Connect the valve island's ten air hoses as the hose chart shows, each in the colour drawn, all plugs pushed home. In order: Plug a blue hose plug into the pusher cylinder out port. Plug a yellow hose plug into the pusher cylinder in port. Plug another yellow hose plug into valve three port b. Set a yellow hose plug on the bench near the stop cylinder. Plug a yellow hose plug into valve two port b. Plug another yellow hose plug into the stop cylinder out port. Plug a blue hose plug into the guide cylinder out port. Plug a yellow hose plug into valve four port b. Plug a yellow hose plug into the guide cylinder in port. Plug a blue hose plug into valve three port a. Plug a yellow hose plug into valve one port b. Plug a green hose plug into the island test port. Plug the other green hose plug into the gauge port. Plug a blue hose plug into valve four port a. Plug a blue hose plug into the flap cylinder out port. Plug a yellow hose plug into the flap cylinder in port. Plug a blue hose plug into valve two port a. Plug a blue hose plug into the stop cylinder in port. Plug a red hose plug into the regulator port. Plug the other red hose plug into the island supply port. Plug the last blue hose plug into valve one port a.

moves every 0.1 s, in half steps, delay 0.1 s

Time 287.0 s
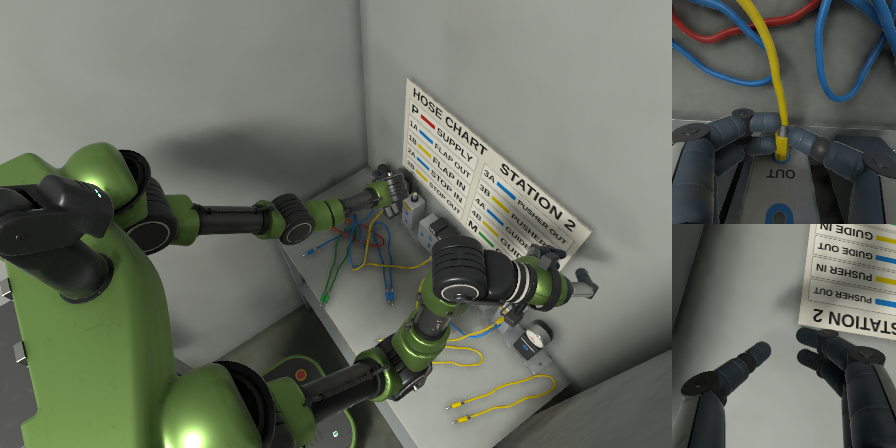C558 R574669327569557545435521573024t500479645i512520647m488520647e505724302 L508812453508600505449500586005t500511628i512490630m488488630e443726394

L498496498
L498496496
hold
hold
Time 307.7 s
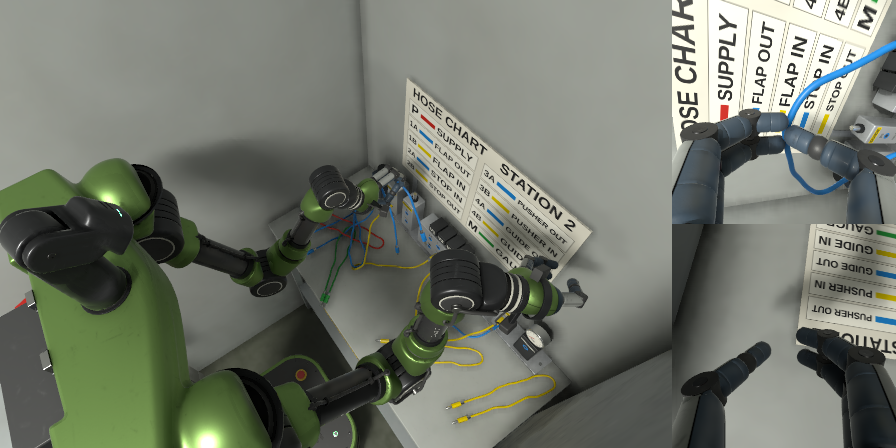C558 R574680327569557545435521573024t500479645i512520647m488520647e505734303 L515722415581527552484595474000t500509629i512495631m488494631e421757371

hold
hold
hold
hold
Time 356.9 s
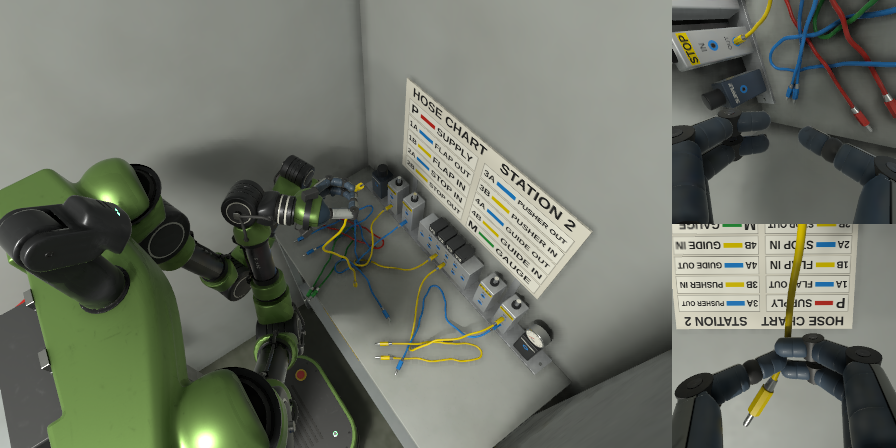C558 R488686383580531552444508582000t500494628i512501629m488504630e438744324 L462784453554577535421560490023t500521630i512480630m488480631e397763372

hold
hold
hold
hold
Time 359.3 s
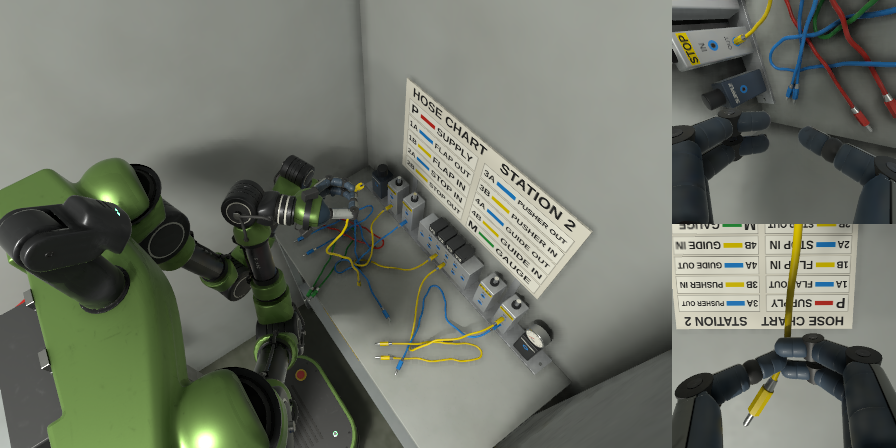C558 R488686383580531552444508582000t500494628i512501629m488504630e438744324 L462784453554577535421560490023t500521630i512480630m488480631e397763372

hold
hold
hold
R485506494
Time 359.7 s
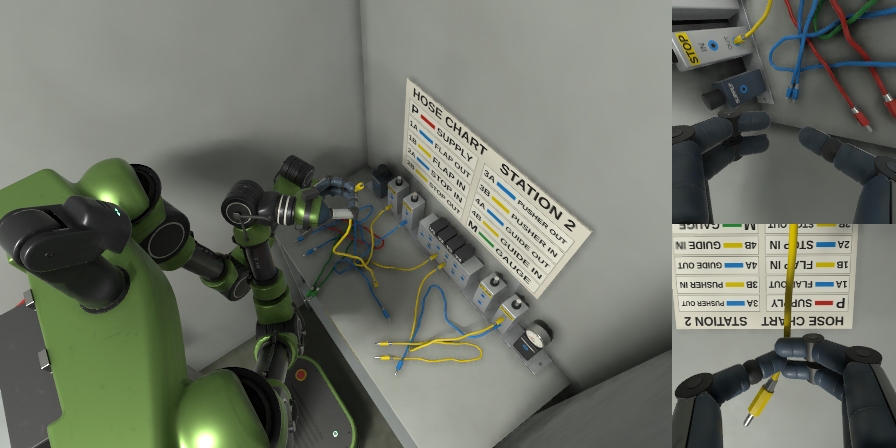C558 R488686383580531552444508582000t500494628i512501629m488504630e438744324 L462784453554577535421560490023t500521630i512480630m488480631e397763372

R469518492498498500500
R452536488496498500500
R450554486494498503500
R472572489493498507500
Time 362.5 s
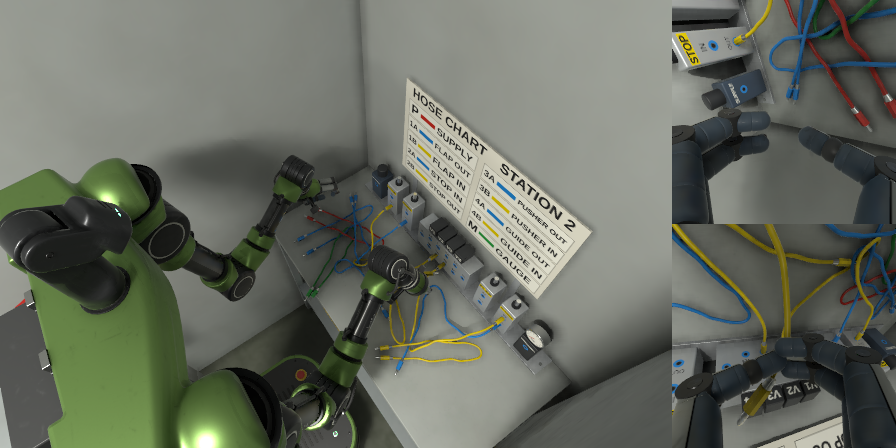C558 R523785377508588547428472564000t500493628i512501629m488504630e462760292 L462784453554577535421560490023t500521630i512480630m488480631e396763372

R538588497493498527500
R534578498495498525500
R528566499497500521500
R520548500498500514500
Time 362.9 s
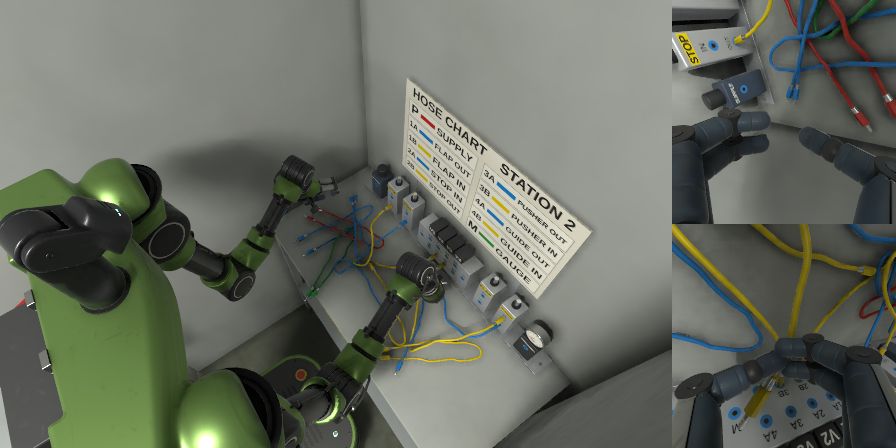C558 R530801377492589544433462563000t500493628i512501629m488504630e469757296 L462784453554577535421560490023t500521630i512480630m488480631e396763372

R514534498497500510500
R506518499
hold
R500500498
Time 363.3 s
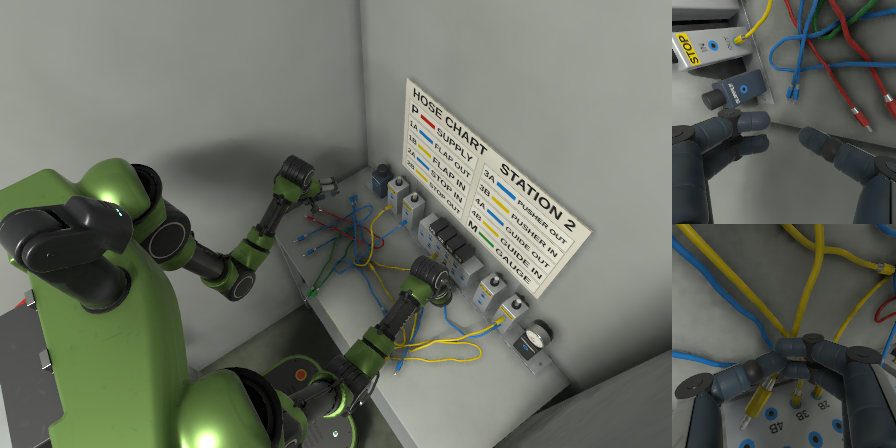C558 R533809377484589543436458564000t500493628i512501629m488504630e473755298 L462784453554577535421560490023t500521630i512480630m488480631e396763372

hold
hold
R500498498 L500496498
Re502508504 Le505508505
Re502518504 Le505518507
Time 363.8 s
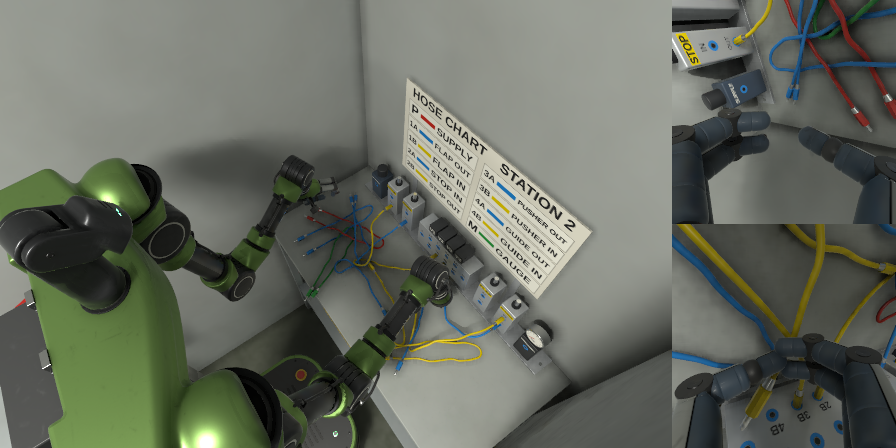C558 R533809377484589543436458564000t500493628i512501629m488504630e473755298 L462784453554577535421560490023t500521630i512480630m488480631e396763372

Re502524504 Le507524509
L500500498
Re502512504 Le503512506
hold
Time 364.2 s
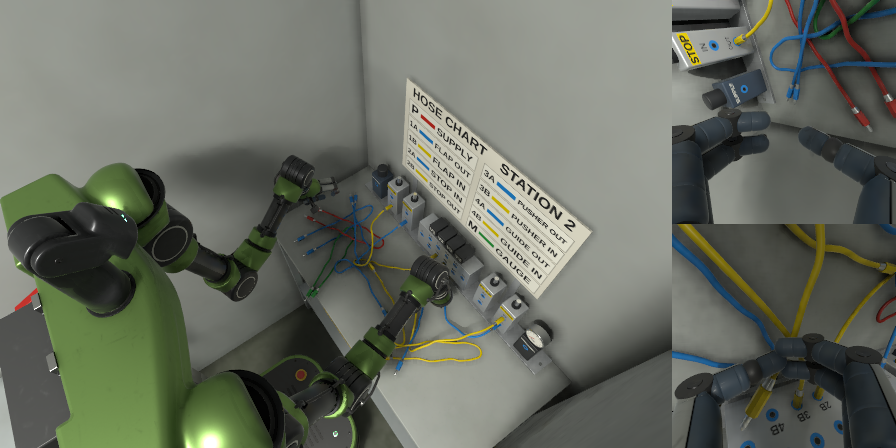C558 R533809377485589543436458564000t500493628i512501629m488504630e474758299 L462784453554577535421560490023t500521630i512480630m488480631e397767373

hold
hold
hold
R500500498498496500500
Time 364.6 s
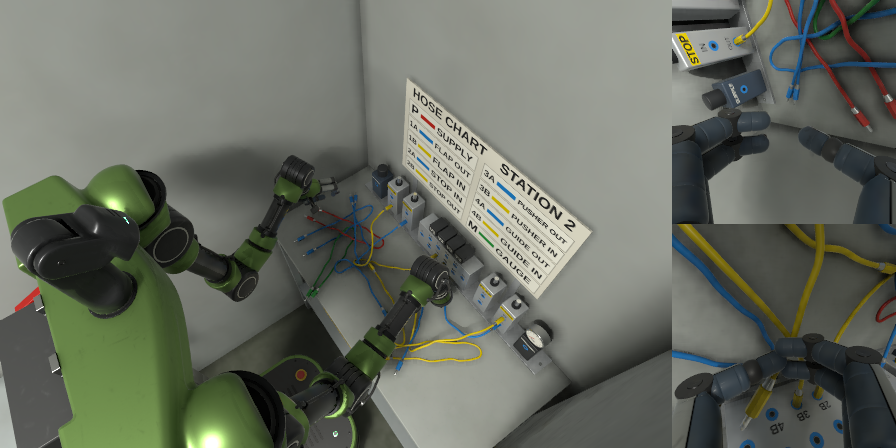C558 R533809377485589543436458564000t500493628i512501629m488504630e474759299 L462784453554577535421560490023t500521630i512480630m488480631e398767374

R500500500494492503500
R502500502493488505500
R504500501489484505500
R504500501487482506500
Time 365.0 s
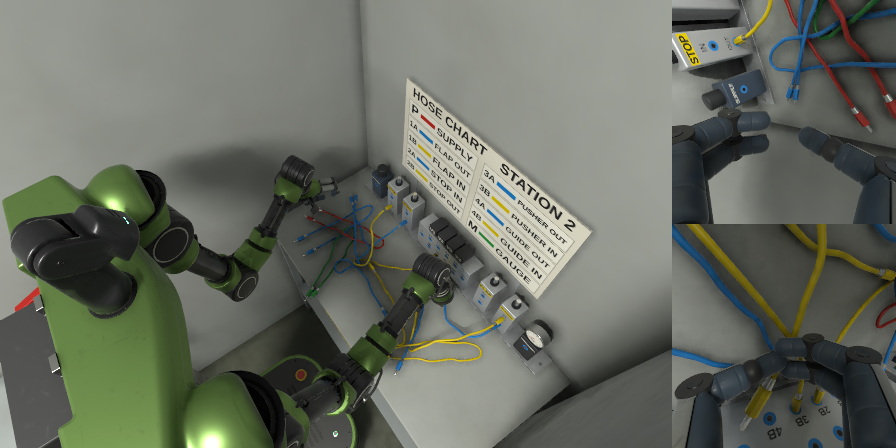C558 R533809377481590539433459562000t500493628i512501629m488504630e475758300 L462784453554577535421560490023t500521630i512480630m488480631e398767374

R504500501487480506500
R504500501487480506500
R504500501487480506500
R504502501486482504500
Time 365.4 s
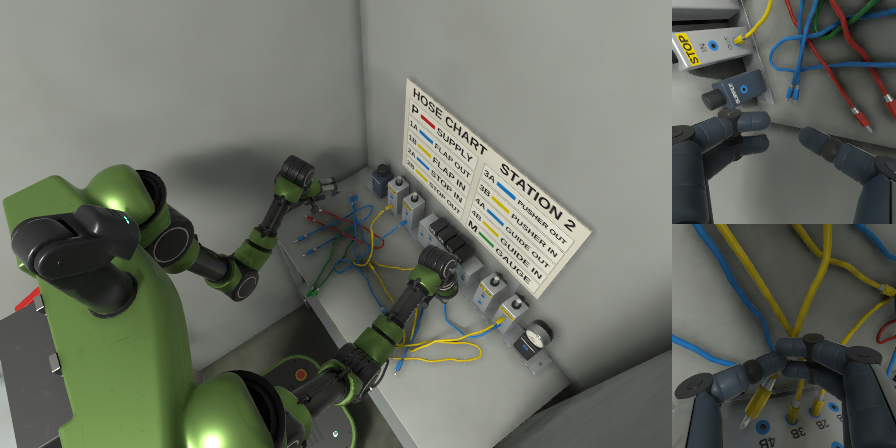C558 R534810378472592526427462556000t500493628i512501629m488504630e480753306 L462784453554577535421560490023t500521630i512480630m488480631e398767374

R504500503486482504500
R504500503486480504500
R504500501486480504500
R504502501486480502500
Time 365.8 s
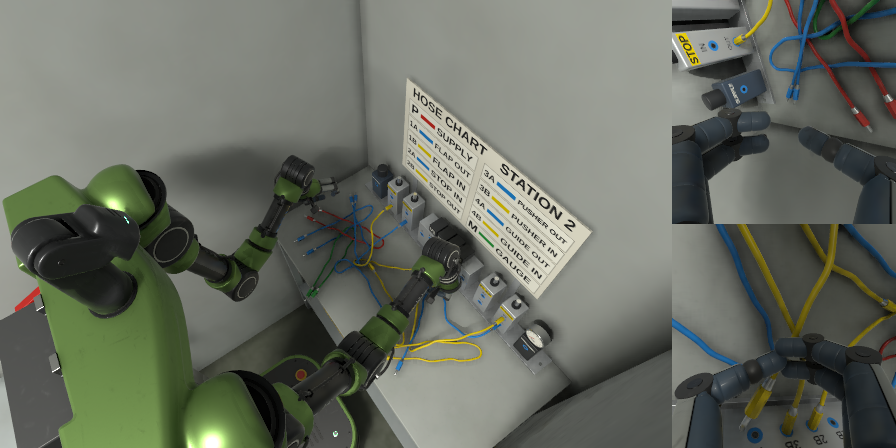C558 R535810378468593516422464551000t500493628i512501629m488504630e483749311 L462784453554577535421560490023t500521630i512480630m488480631e398767374

R504502501486480502500
R502500502486480502500
R502500502486480502500
R502500502488482500500
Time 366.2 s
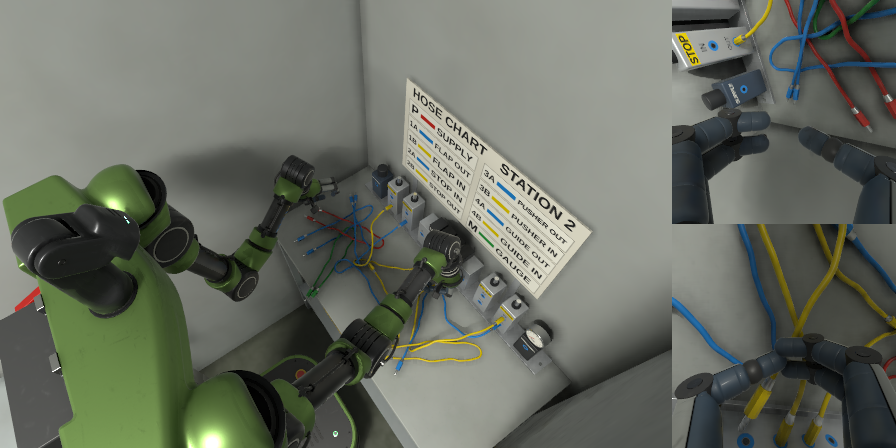C558 R535811379465594503416467544000t500493628i512501629m488504630e486744316 L462784453554577535421560490023t500521630i512480630m488480631e398767374

R502500502490486499500
R502498500492490499500
R500498500494492501500
hold
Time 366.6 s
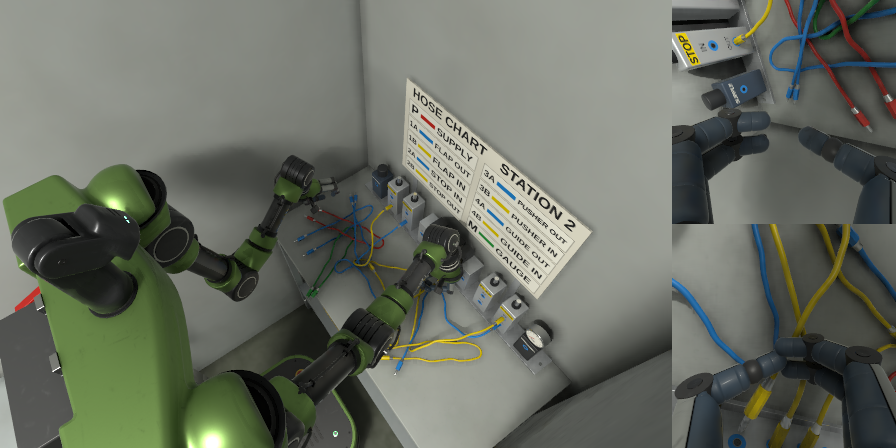C558 R536811379465593494413469538000t500493628i512501629m488504630e488739321 L462784453554577535421560490023t500521630i512480630m488480631e398767374

hold
hold
hold
hold
R502500500
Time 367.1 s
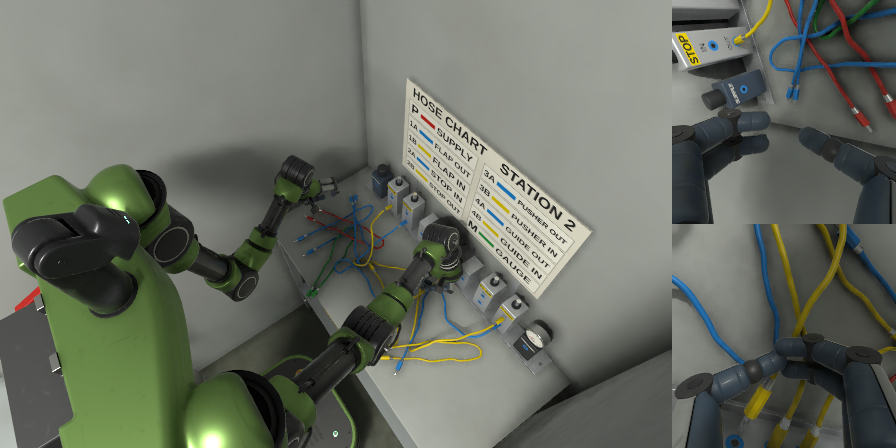C558 R536811379465593493412470537000t500493628i512501629m488504630e488738322 L462784453554577535421560490023t500521630i512480630m488480631e397767374

R506500503
R509498505
R509498505
R506496503
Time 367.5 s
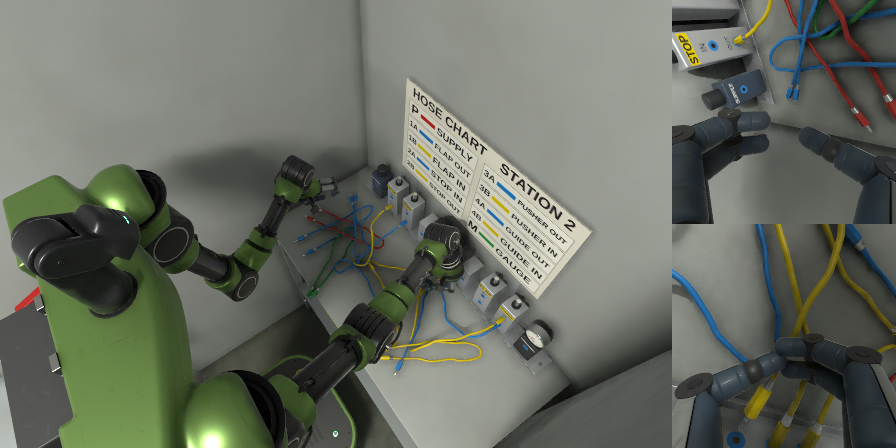C558 R537811380464593493412469537000t500493628i512501629m488504630e489736323 L462784453554577535421560490023t500521630i512480630m488480631e397767374

R506496503
R504498501
R504498501
R502498500
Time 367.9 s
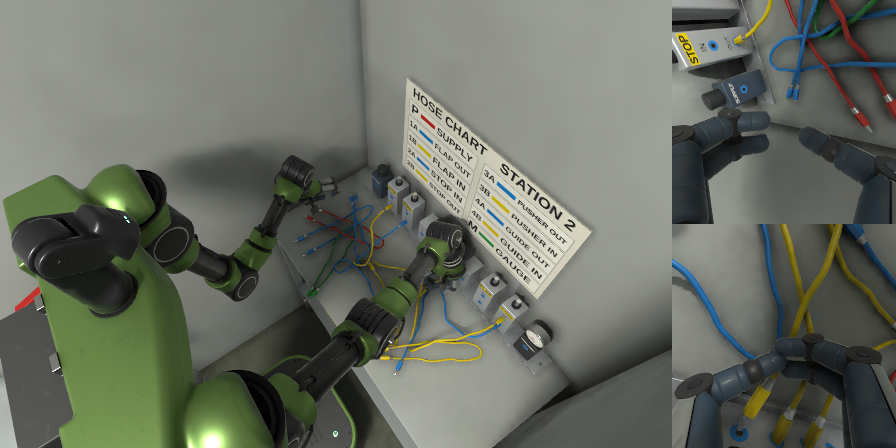C558 R538811381464593493412469538000t500493628i512501629m488504630e491733325 L462784453554577535421560490023t500521630i512480630m488480631e397767374

R502498498
hold
hold
hold
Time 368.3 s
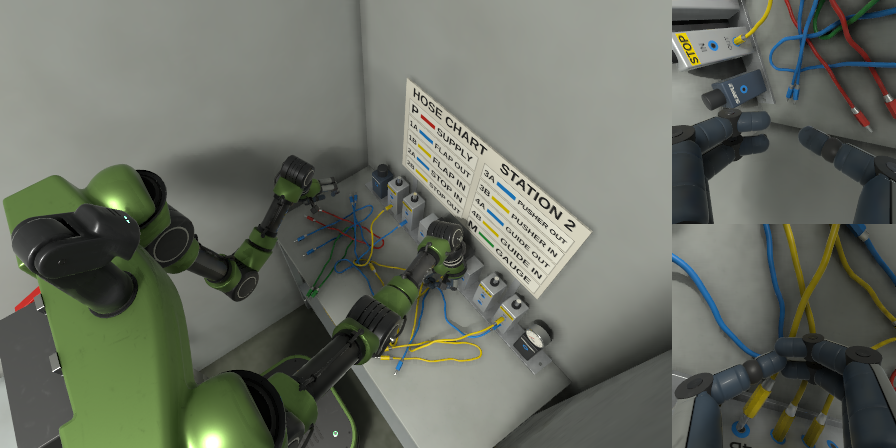C558 R539811381465593493412470538000t500493628i512501629m488504630e492732325 L462784453554577535421560490023t500521630i512480630m488480631e397767374

hold
hold
hold
R496498497
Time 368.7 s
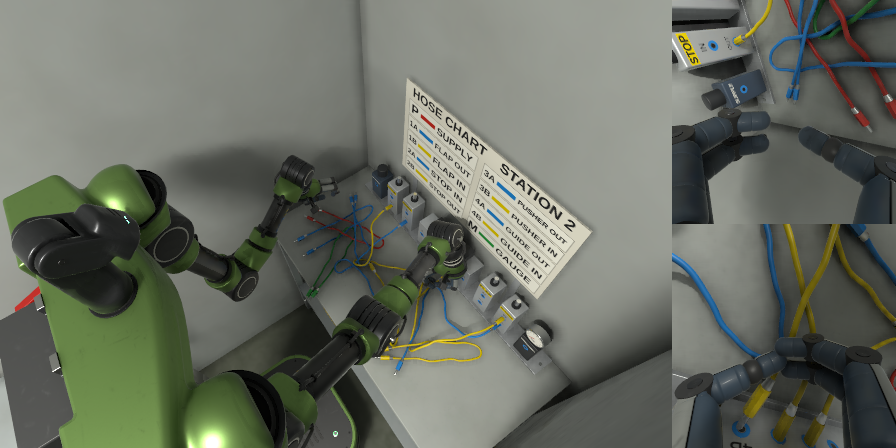C558 R539811381465593493412470537000t500493628i512501629m488504630e492732325 L462784453554577535421560490023t500521630i512480630m488480631e397767374

R494498497
R494498499
R494498499
hold
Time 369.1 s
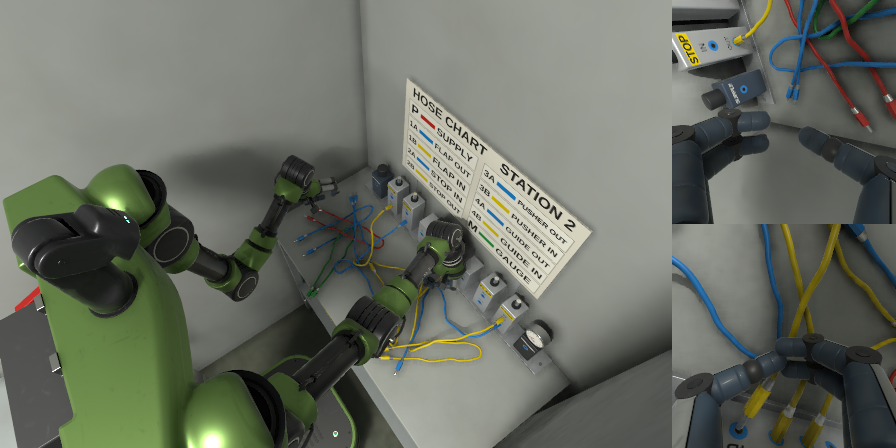C558 R538811382465593493412470537000t500493628i512501629m488504630e491732325 L462784453554577535421560490023t500521630i512480630m488480631e397767374

R500498498
R504498498
R504496500
R502496498
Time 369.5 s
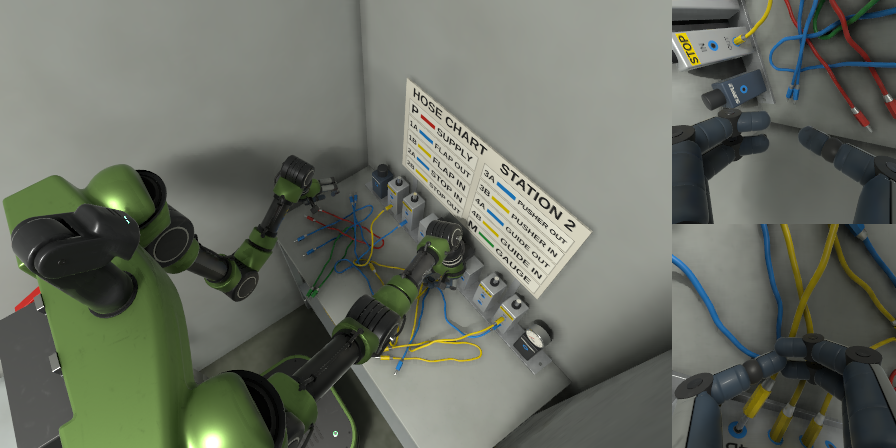C558 R538811382464593493412470537000t500493628i512501629m488504630e491732326 L462784453554577535421560490023t500521630i512480630m488480631e397767374

hold
R500498496
hold
hold
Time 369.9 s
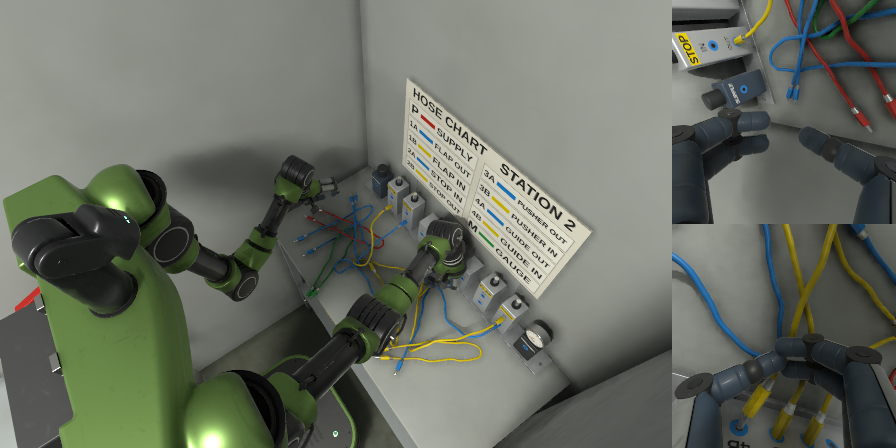C558 R539811382464593493412470537000t500493628i512501629m488504630e492731326 L462784453554577535421560490023t500521630i512480630m488480631e397767374

R502496498502500500500
R504496498506502497500
R506496497506504497500
R505496495506506497500
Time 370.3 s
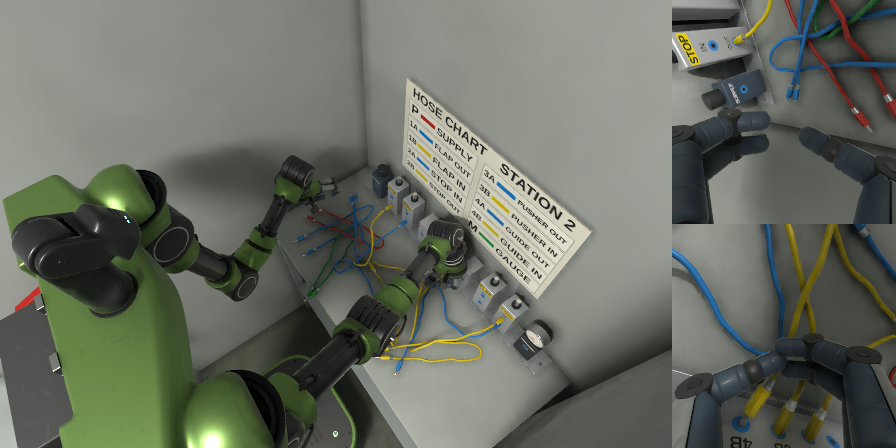C558 R539811382465594495412470538000t500493628i512501629m488504630e492732325 L462784453554577535421560490023t500521630i512480630m488480631e397767374

R507494493506506499500
R507494491506508499500
R507492491504508498500
R505494491504508498500
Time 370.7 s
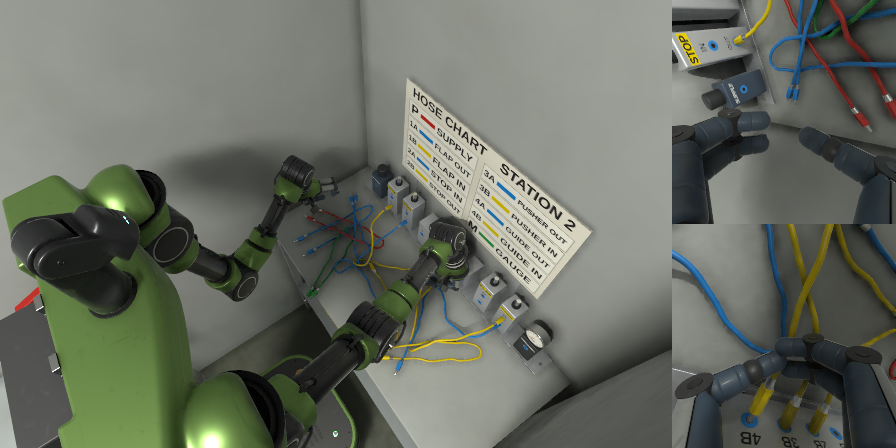C558 R540810382466594499414469540000t500494628i512501629m488504630e491735323 L462784453554577535421560490023t500521630i512480630m488480631e397767374

hold
hold
hold
R502498500508514501500
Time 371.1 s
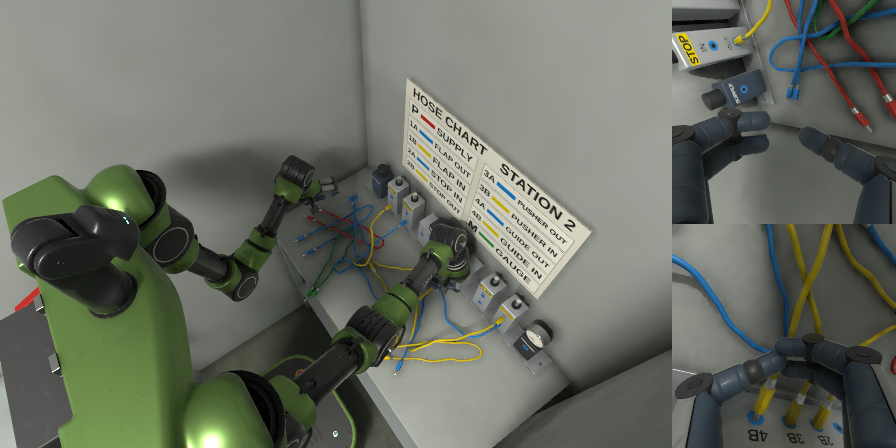C558 R541810381467594501415469542000t500494628i512501629m488504630e490737321 L462784453554577535421560490023t500521630i512480630m488480631e398767374

R502500500514526500500t500503498i500500499m500497498
R504502500520536498500t500496500i500508501m500505500
R506502503524538495500t500496501
R509504505524538495500t500489501i500513501m500512500
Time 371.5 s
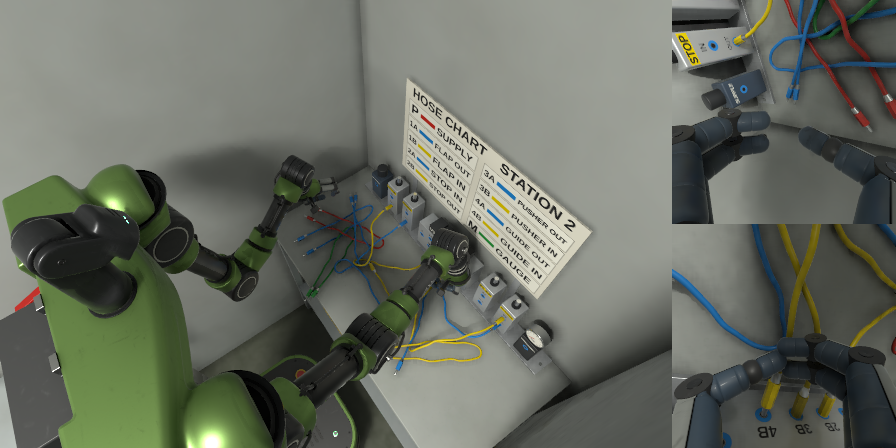C558 R542810382469594514422466552000t500492628i512505629m488505630e490740318 L462784453554577535421560490023t500521630i512480630m488480631e398767374

R509506505522538497500t500492501i500509501m500509501
R509506507520536496500
R511506509517534494500
R511506511513532494500m500501500
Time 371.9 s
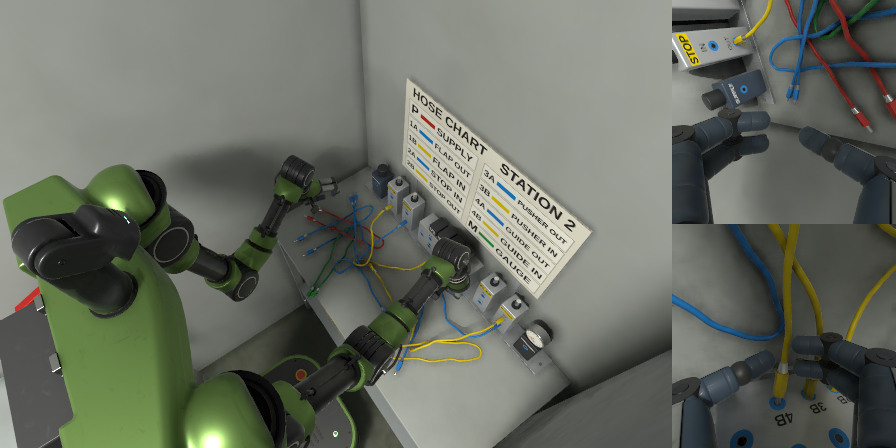C558 R544812384477592533434461564014t500484629i512515631m488515631e487746312 L462784453554577535421560490023t500521630i512480630m488480631e398767374

R514504512511528495500
R516502512508522497500
R517500510504516498500
hold
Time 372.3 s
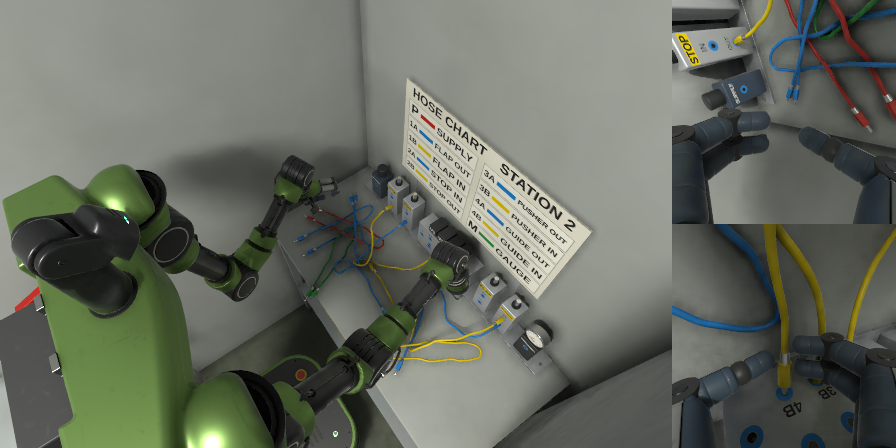C558 R547813386486590542444458572015t500483629i512515631m488515631e486747311 L462784453554577535421560490023t500521630i512480630m488480631e398767374

hold
hold
hold
R498500500502504498500
R496502502503508496500t500504500i500496500m500496500
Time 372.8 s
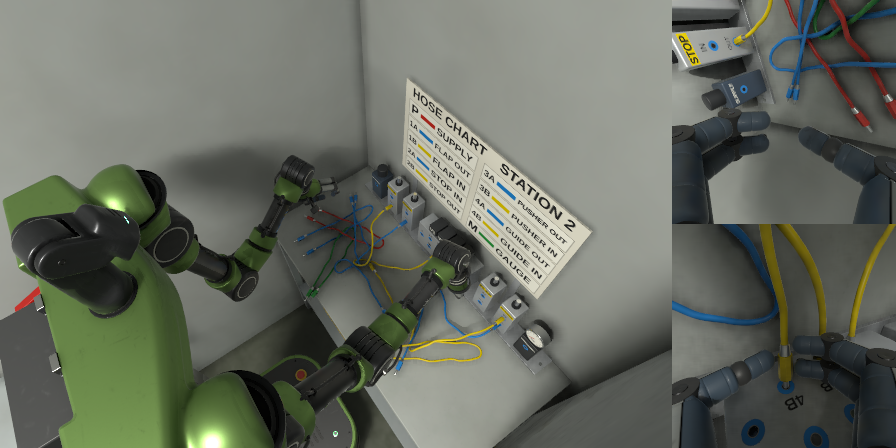C558 R548812387488590542446458573015t500483629i512515631m488516631e487746312 L462784453554577535421560490023t500521630i512480630m488480631e398767374

R496502502t500505500i500495500m500495500
Rt500505500i500495500m500495500
Rt500499500i500495500m500499500
Rt500504498i500497498m500497498
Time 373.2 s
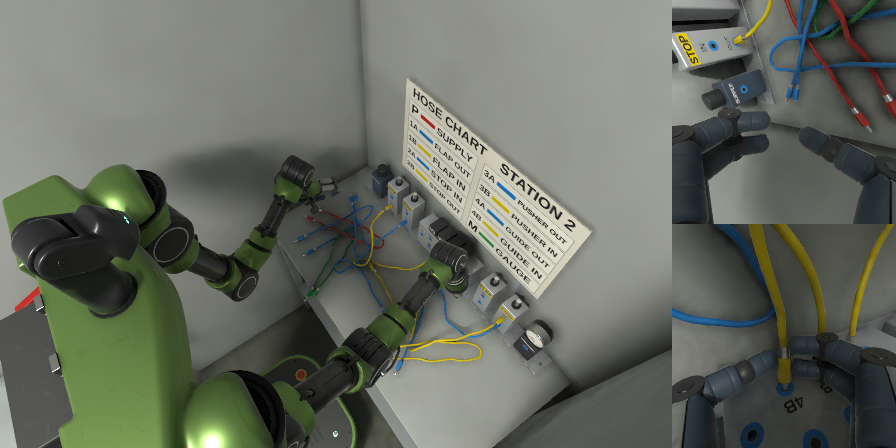C558 R548813388491589544448458574008t500487630i512512631m488512631e486747312 L462784453554577535421560490023t500521630i512480630m488480631e398767374

Rt500510494i500493496m500492496
Rt500517489i500489493m500488493
Rt500517488i500488492m500487492
Ri500488493
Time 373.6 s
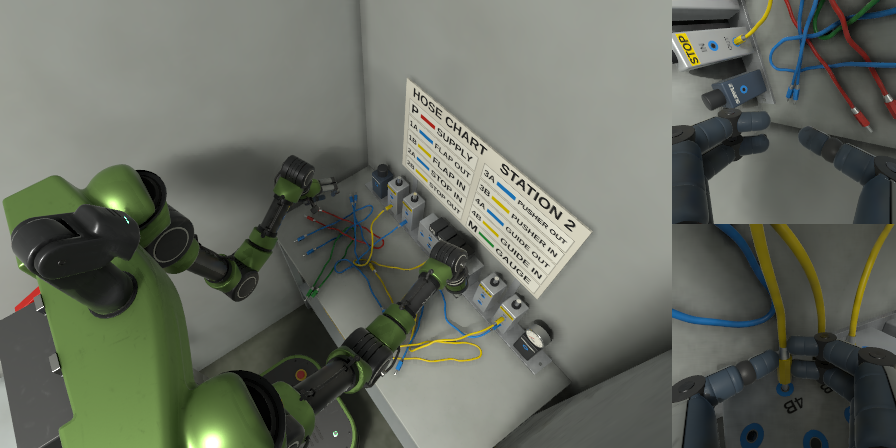C558 R548813388491589544448458574005t500488628i512511630m488511630e486747312 L462784453554577535421560490023t500521630i512480630m488480631e398767374

Rm500487493
Rt500515490
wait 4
R498498500
hold
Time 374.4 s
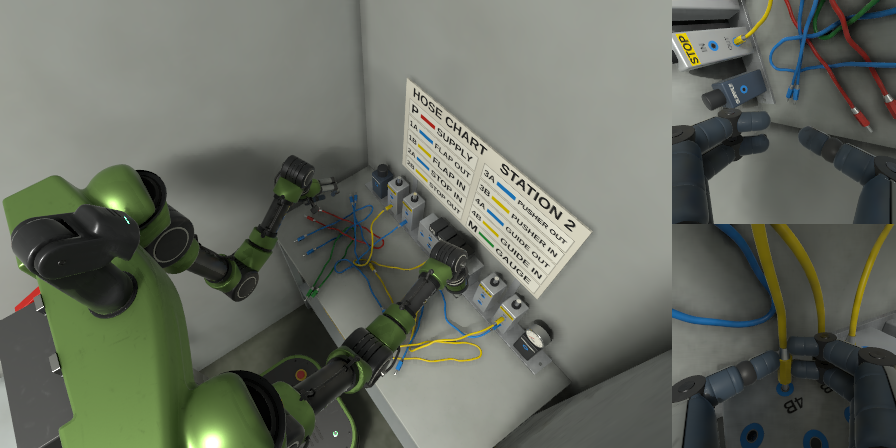C558 R548813388491589544448458574005t500489628i512510630m488511630e486747312 L462784453554577535421560490023t500521630i512480630m488480631e398767374

hold
R500496500
hold
hold
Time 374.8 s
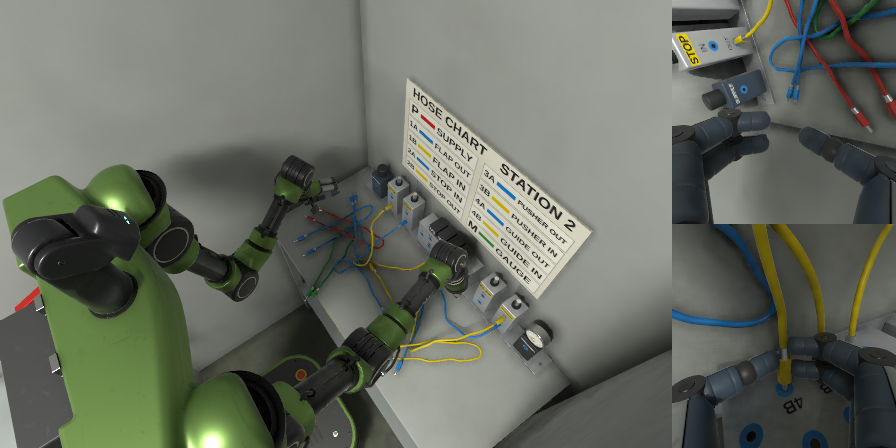C558 R548813388491589544448458574005t500489628i512511630m488511630e486747312 L462784453554577535421560490023t500521630i512480630m488480631e398767374

R502494498497492504500
R503492496493484511500
R505492495
R506494499
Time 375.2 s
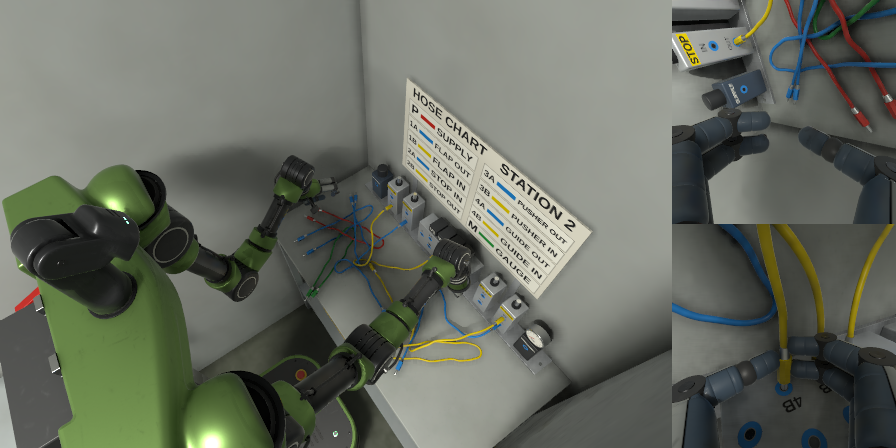C558 R548812387485590541446458573005t500489628i512511630m488511630e488745313 L462784453554577535421560490023t500521630i512480630m488480631e398767374

R506496501
R506496503500498500500
R506498503
R507496505
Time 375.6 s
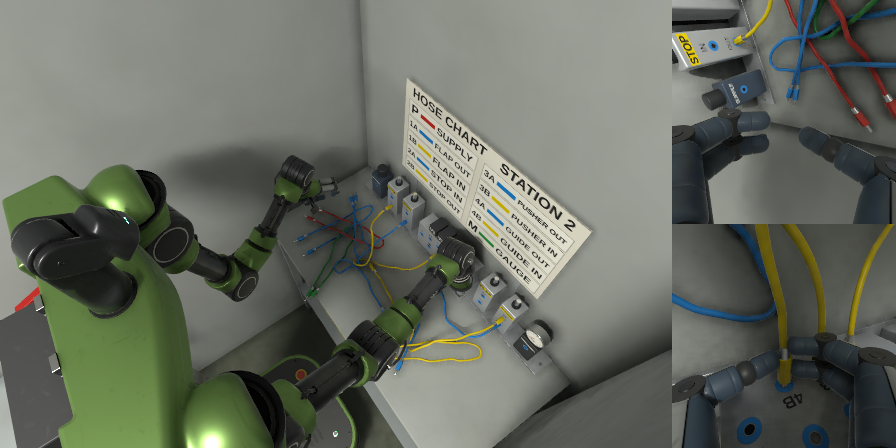C558 R549812388483590540445458572005t500489628i512511630m488511630e490742315 L462784453554577535421560490023t500521630i512480630m488480631e398767374

R507496505
R507496505
R509496505
R511496507
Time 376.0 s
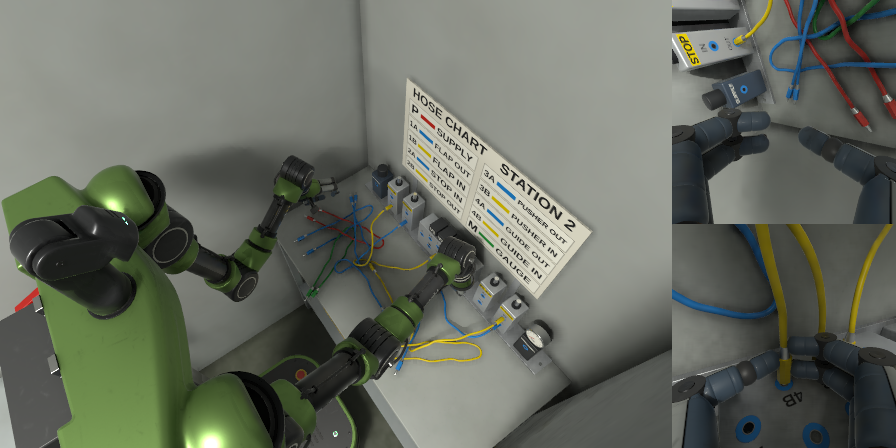C558 R549812388483590540445458572005t500489628i512511630m488511630e491741315 L462784453554577535421560490023t500521630i512480630m488480631e398767374

hold
R513494506
hold
R509496505
